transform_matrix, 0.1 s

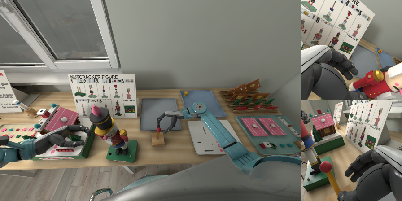R 339 -153 109, -45 68 -58, 84 55 -1, 30, tips 15 24 124, 24 70 125, 6 69 125. L 333 187 231, -32 -91 -24, -90 22 38, 36, tips 15 -22 124, 24 -72 125, 6 -72 125. Base. Head -16 48. Camera 111 -22 623, 64 -18 -74, -28 -96 0
right matrix: -0.314 0.836 -0.450 0.339 0.487 0.549 0.679 -0.153 0.815 -0.006 -0.580 0.109; gripper: 0.030; thumb: 0.015 0.024 0.124; index: 0.024 0.070 0.125; middle: 0.006 0.069 0.125
left matrix: 0.291 -0.900 -0.324 0.333 -0.342 0.218 -0.914 0.187 0.893 0.377 -0.244 0.231; gripper: 0.036; thumb: 0.015 -0.022 0.124; index: 0.024 -0.072 0.125; middle: 0.006 -0.072 0.125
base: 0.000 0.000 0.000
head: -0.279 0.839

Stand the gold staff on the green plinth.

right matrix: -0.314 0.836 -0.450 0.339 0.487 0.549 0.680 -0.153 0.815 -0.005 -0.579 0.109; index: 0.024 0.069 0.125; middle: 0.006 0.069 0.126
left matrix: 0.026 -0.926 -0.377 0.348 -0.438 0.328 -0.837 0.180 0.898 0.187 -0.397 0.229; thumb: 0.015 -0.021 0.124
